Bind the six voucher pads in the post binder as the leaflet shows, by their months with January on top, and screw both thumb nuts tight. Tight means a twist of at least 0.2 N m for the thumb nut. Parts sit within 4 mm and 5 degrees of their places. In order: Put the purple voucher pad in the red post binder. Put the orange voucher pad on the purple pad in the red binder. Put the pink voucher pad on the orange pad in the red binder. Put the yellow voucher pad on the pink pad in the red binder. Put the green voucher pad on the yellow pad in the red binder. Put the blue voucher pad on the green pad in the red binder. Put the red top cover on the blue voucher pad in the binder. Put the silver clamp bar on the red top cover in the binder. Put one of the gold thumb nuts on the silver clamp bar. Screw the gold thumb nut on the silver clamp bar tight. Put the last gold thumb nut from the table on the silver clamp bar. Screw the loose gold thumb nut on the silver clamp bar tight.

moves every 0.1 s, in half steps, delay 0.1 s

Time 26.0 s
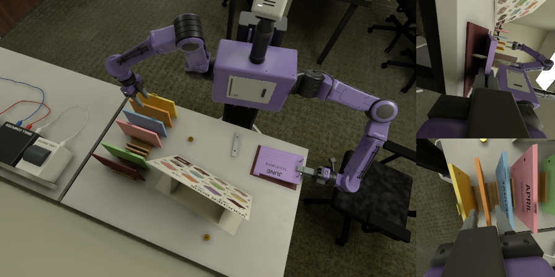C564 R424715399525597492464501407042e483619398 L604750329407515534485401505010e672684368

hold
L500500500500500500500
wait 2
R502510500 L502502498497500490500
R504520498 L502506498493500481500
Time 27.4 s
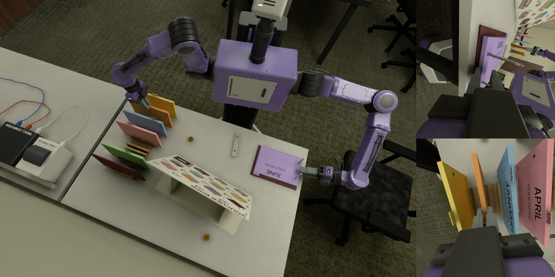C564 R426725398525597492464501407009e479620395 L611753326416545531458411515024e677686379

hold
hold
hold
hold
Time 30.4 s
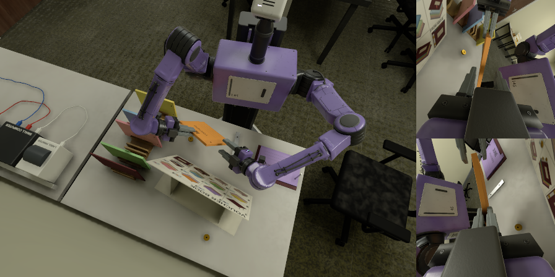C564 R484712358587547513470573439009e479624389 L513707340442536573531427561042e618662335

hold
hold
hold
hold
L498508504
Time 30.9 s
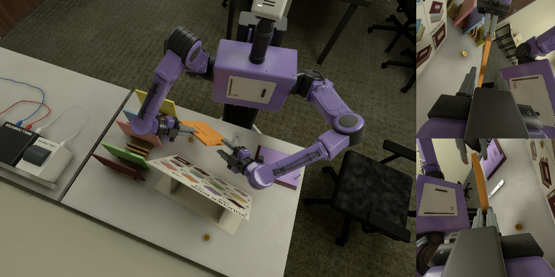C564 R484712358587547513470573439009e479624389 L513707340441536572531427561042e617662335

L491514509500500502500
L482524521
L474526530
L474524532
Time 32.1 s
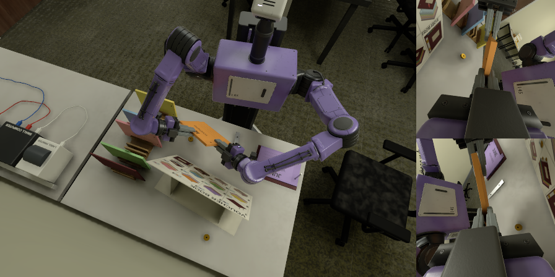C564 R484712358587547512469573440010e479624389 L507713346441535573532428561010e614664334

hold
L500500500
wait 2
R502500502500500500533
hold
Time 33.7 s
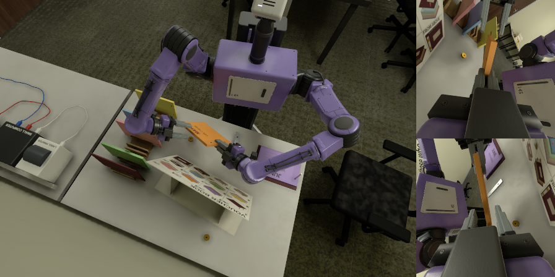C564 R478709357586549512468572438042e476623391 L508713346440535572531427561010e615664334

R352494527464480553500e524498496 L618508471523484492500
R343502535462478559500e523502490 L639510468527482492500
R339510538464478559500e515508485 L647514469529480492500
R337516540466478560500e505510482 L651514467529478490500
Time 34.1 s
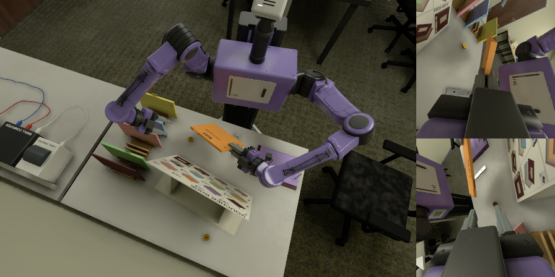C564 R454707360570571508459549423042e479623391 L525714342436531570522420555010e630665337

R340524542468478560500e495512480 L651516467529476490500
R348532543468478558500e489514481 L653516467529474490500
R375536537474478552500 L653518471527474492500
R414536524479482541500 L652520473527472492500
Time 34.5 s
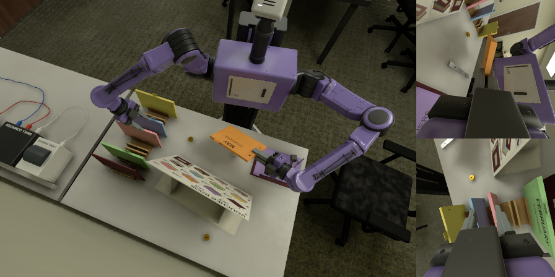C564 R428711366543590498458518411042e478625388 L550717336428524565510411544010e650668346

R455528513488488527500 L650522477527472492500
R482516505493494516500 L650526479529470492500
L646530481529470494500
L640538484529470494500
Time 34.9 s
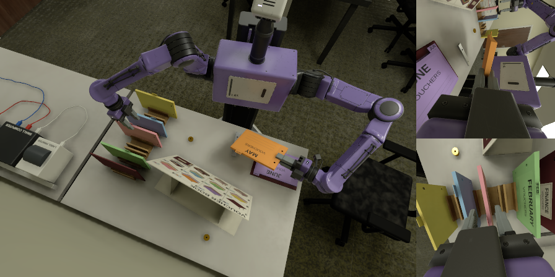C564 R416716369526596492463503407042e477626387 L575720332419519555499405531010e667674361

L623542489527472494500
L603542492524474496500
L577538494522476496500
L555534494520480497500
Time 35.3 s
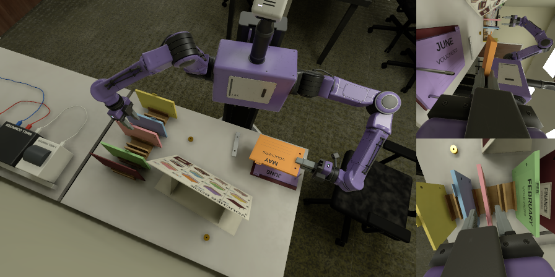C564 R416716369525596492464502407042e478626386 L597727329411515543491402516010e676683376

L534532497516484497500
L518528499512490499500
L506522498
hold
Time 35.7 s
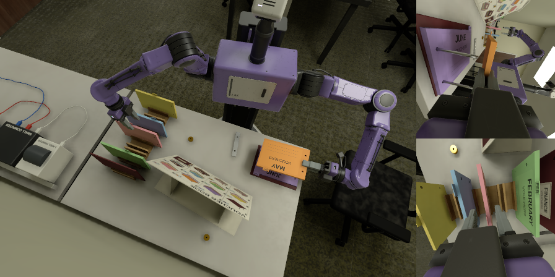C564 R416716369525596492464502407042e478626386 L604732329407513535488401505010e678688381

L500504500
hold
hold
hold
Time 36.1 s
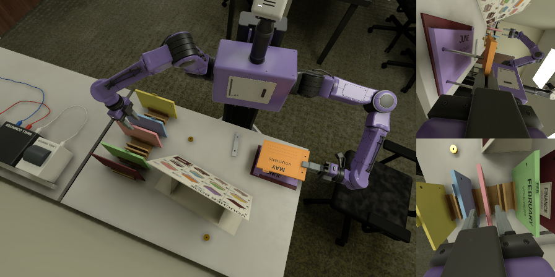C564 R416716369525596492464502407042e478626386 L604734329407513534488401504010e677687380

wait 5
L498498502
hold
hold
hold
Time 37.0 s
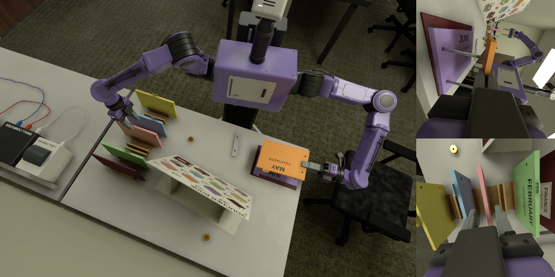C564 R416716369525597492464502407042e478626386 L604734329407513534488401504010e678687380

L500498500
L500498498
L502500498
L500504498
L500510500
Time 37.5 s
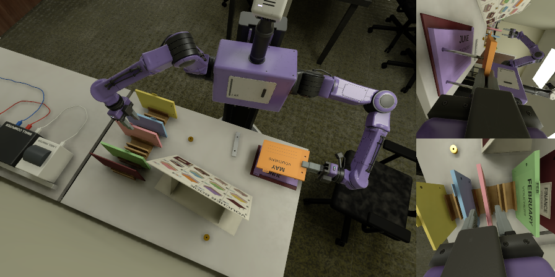C564 R416716369525596492464502407042e478626386 L604734328407513534488401504010e677687380

L500512500
L500512500
L498512500
L498512500
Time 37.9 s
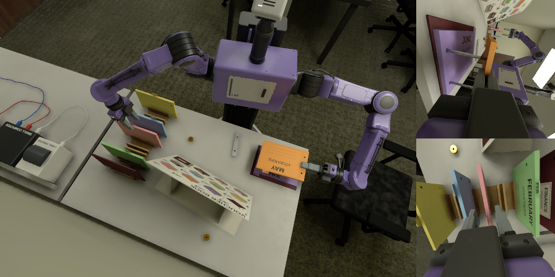C564 R416716369525597492464502407042e478626386 L604736328407513534488401504010e677686378

L498512502
L498512502
L498512502
L500512500
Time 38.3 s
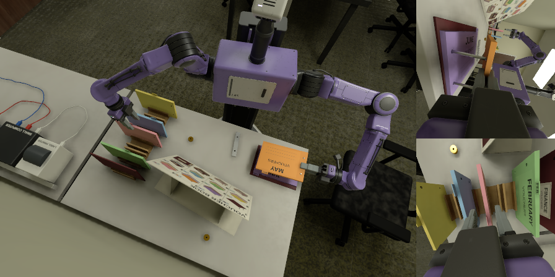C564 R416716369525597492464502407042e478626386 L604739328407513534488401504010e676685376

L500514500
L500514500502500502500
L500514502
L500514502502500504500
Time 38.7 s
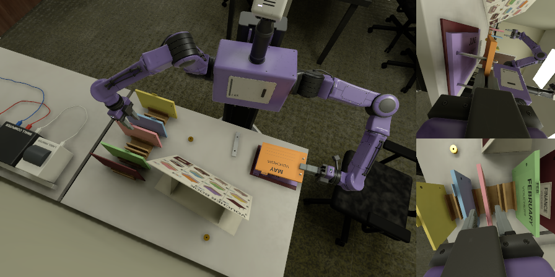C564 R416716369525597492464502407042e478626386 L604741328407512534488401504010e675684374

L500512502
L500512500
L500512500
L500512500
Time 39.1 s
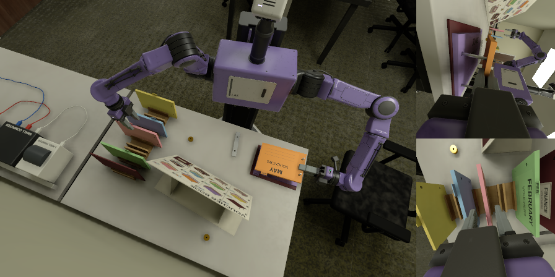C564 R416716369525597492464502407042e478626386 L604743328407511535489401504010e674684372

L500514502502500504500
L500514502
L500514502
L500512500
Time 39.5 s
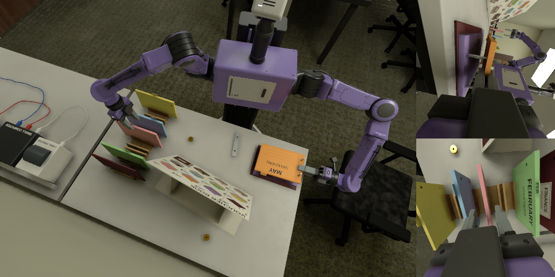C564 R416716369525597492464502407042e478626386 L604746328407510535490401503010e673684369

L500512502500500504500
L500512502
L500512502502500504500
L500514500
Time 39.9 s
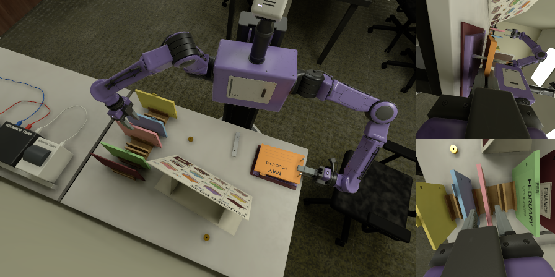C564 R416716369525597492464502407042e478626386 L604748329407509535492400503010e672684367

L500512500
L500512500
hold
hold
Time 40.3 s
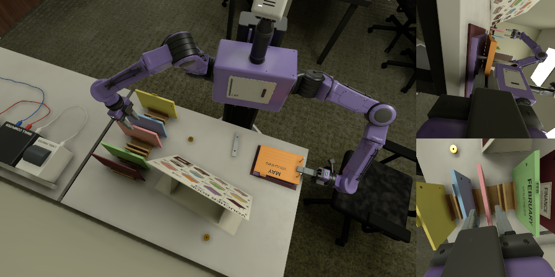C564 R416716369525597492464502407042e478626386 L604751328407509535492400503010e670684365

hold
L498498502500502502514
L498498502500500502504
L500500502
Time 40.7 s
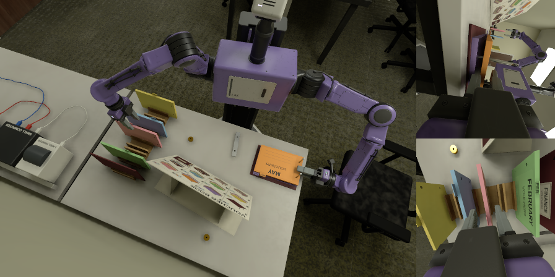C564 R416716369525597492464502407042e478626386 L604751328407508535493400503024e670684364

hold
hold
L500500500
hold
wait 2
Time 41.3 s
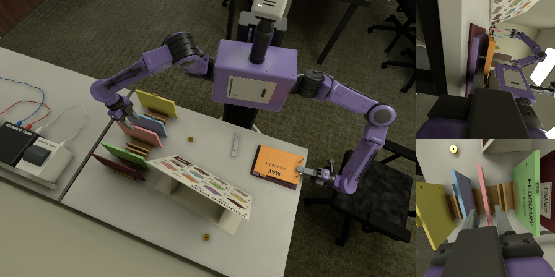C564 R416716369525596492464502407042e478626386 L604751328406508534493400503014e670685364

hold
R502508498 L508498497500500498500
R506520496 L514500495498500494500
R510538495 L521500491495500488500
R515550493e497514480 L525500490493500483500
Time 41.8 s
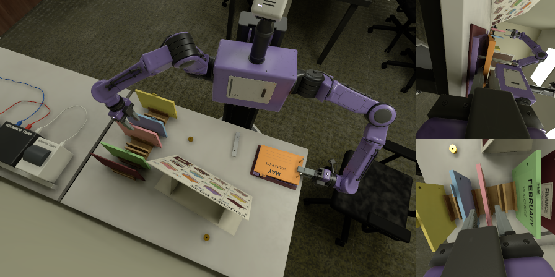C564 R417718369525596492464502407042e478626386 L605751328407510535491400503014e670684364

R513548493e498516478 L529498488495500486500
R510538495500500500460 L533498486497502490500
R506522498500500500460 L537492487494504496500
R502510500500500500460 L533482490490506501500
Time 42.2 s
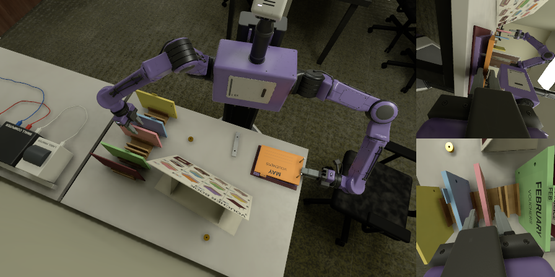C564 R419725368525596492464502407025e477628383 L610751326408518535483402506014e672683367

L522458500483514507500
L507432511477520510500
R500502500 L487408519471528514500
R500500500 L464396525469530516500
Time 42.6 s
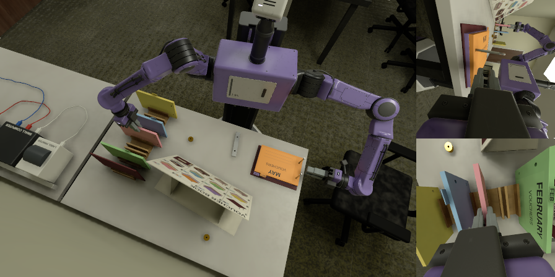C564 R419725368525596492464501407010e477629383 L614743326410518540488402517014e673683369

R500488500 L438396527467532516500
R502470498 L416404524467530514507
R513438493502502494500 L396422518469528512500e488474477
R531414484503504488500 L381438513469526510509
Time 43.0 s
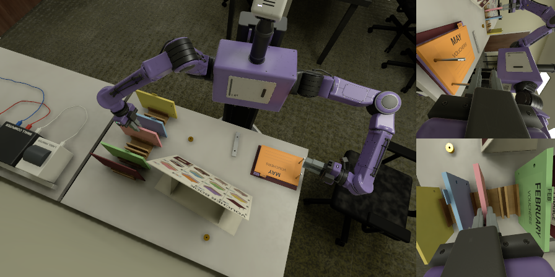C564 R419723368525596492464502407009e477628383 L603727330417520551500407537021e675682374

R566414469506504478500e538474529 L369452508471522508500
R602432453508506473500e544478525 L361462506471520508508
R627452439508504469500e549484522 L357466506471518508500
R639464434508506469500e546486523 L357470506469516508504
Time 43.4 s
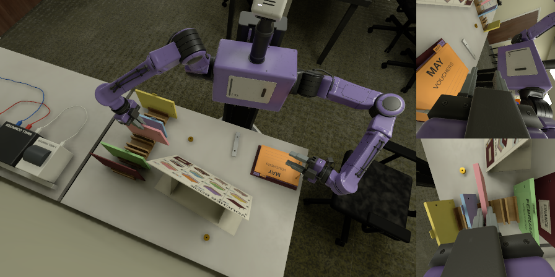C564 R431710362536593494462509408009e483624388 L582718331423526559510415551038e669674365

R645476437508506467500e539488521 L357470506469516508500
R649486443511506465500e531490518 L357470508469514510500
R652498451513506463500e521494512 L355470507469514510500
R655508461517508459500e513496509 L355472507469512510500
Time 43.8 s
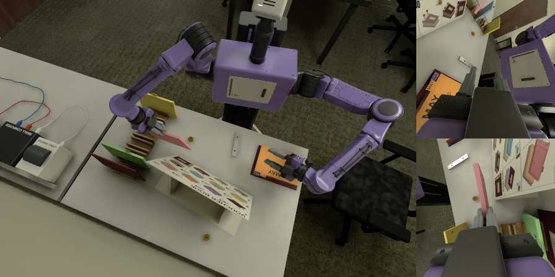C564 R455707352553585498461522410009e491622391 L558713332428533561520425564042e658666353

R658512474523508460500e508498505 L359472508469510510500
R658514484527508458500e502500502 L367476510471510510500
R651510489529508460500e498500500 L393480510477506508500
R639510492527508462500e492502495 L421488506483504507500
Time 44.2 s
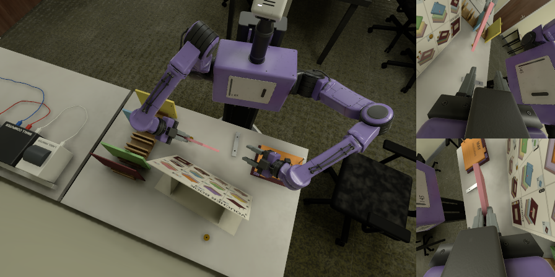C564 R481709348570571506465542416009e493622392 L535709333431540560528438574042e643661344

R609506494522506470500 L456494503490500503500
R577504496516504479500 L480498501
R542500497
R520500499504502494500
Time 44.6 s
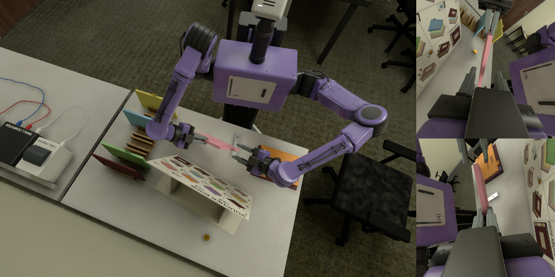C564 R498710347581558511470557423009e492622392 L528708334431543558530444577042e636659341

R506498500
hold
R500498500500500498500
hold
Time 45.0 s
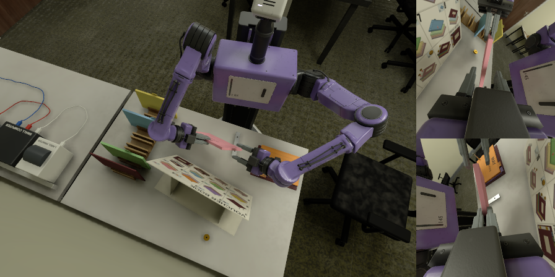C564 R499710347582557511470558424009e492622392 L528708334431543558530444577042e636659341

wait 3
L500500500
hold
hold
L494506504
L487512511
L474520522502500500500
L466526530
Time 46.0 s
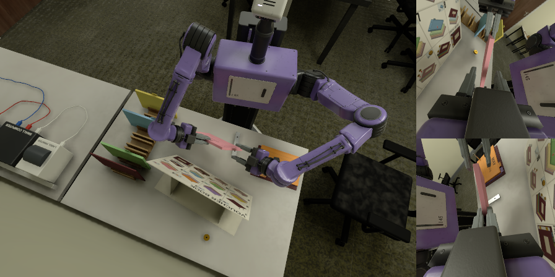C564 R500710347582557511470558424009e491622392 L526709335431542558530444577042e635659341

L466524530
L474518524
L485510513
hold
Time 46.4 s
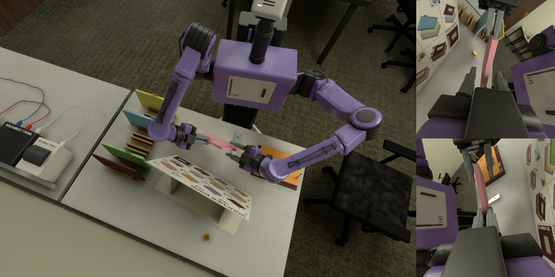C564 R499710347582557511470558424009e491622392 L521713339431542559530443576042e632660339

hold
L500498500500500502460
L500498500500500500460
L500498502500500500460
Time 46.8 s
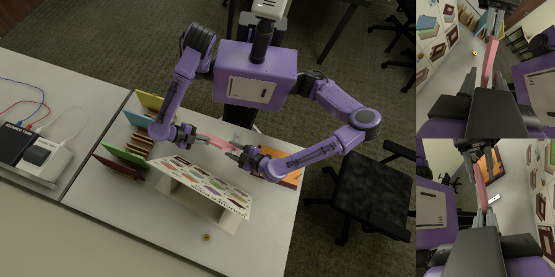C564 R500710347582557511470558424009e491622392 L521713339430542559530443576025e631660339

R500498502500500498500 L500500500500500500500
hold
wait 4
R500500502500500500533
hold
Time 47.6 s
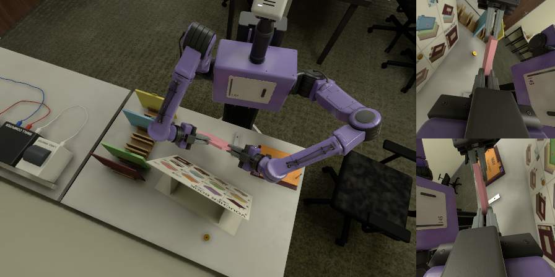C564 R499710347582557511470558424009e491622392 L521713340431542559531443576010e631661338

hold
hold
hold
hold
R494494498
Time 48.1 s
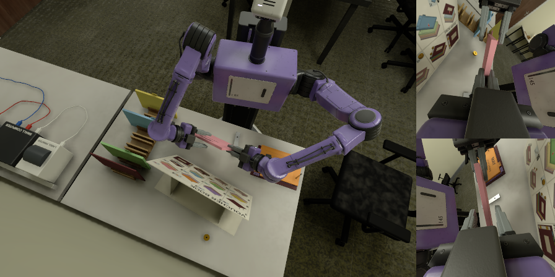C564 R499710347582557511470558424042e491622392 L521713339431542558530443577010e631660339

R482486497
R456476501498498504500e485496507 L508500501504500500500
R425468511493496510500e487492515 L522502498508498499500
R399474535489494517500e495490520 L551506492516492497500
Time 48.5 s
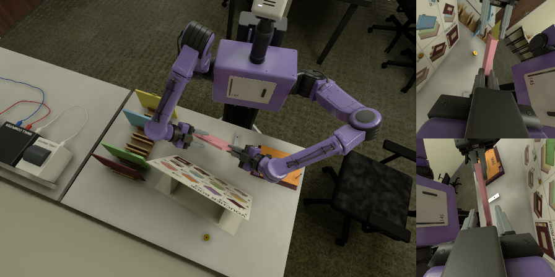C564 R495708347581557511470557424042e490622392 L521713339431542559530443576010e631660339

R387488564486492523500e504488522 L587510486525486494500
R383504592486490527500e512490521 L620514483533482492500
R384510608486490527500e515492515 L640516478539478491500
R387512616488492527500e513496511 L648520477543476491500
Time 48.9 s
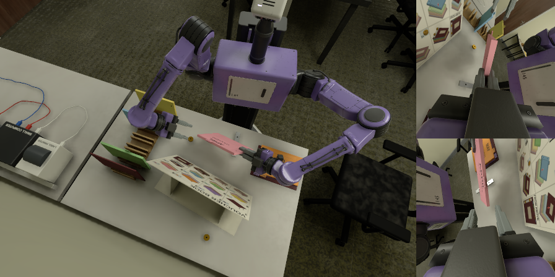C564 R476706357573568509466547418042e490620396 L536715337428537558521431570010e641662342

R389512618488492527500e509496509 L652522479543476489500
R391510620490492529500e504498506 L652524479543476489500
R393508622490492529500e498496506 L652524481543474491500
R395508625490492529500e489496507 L652526479543472491500
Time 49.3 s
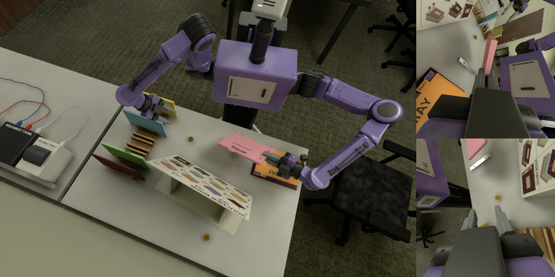C564 R458708376562579506463535414042e491619398 L561719333421528555508416553010e659668353

R396510627488492529500e485506487 L652528479543472493500
R397512625488492531500e477508482 L648532481543472493500
R397514625488494531500e468516468 L638536484541472493500
R399518621488492533500e455512479 L619540487539474493500
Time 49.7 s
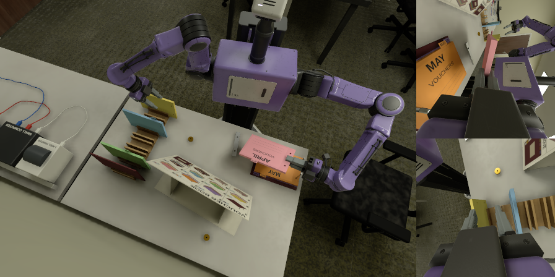C564 R440709396548588501462522410042e488619397 L586723330414519547496405532010e671677368

R403526615487492535500e446508496 L597538491534476495500
R419530594488492533500e451500512 L571534493530480496500
R443530566488494529500e467496518 L546528495526482496500
R467522538490494521500 L528526498520488497500
